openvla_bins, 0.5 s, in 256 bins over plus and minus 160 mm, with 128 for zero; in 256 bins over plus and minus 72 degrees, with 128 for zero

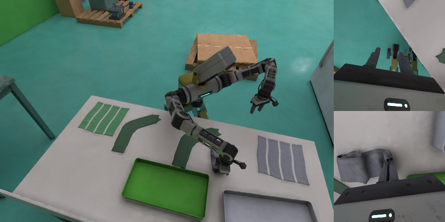R 296 327 1046, 1 64 77, -18 76 -63, 4. L 578 -3 1233, 0 68 74, -94 26 -24, 50. Base. Camera 1822, 0 -68 -74

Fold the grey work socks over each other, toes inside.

144 60 137 113 126 130 0 128 128 128 128 128 128 115 128 128 128
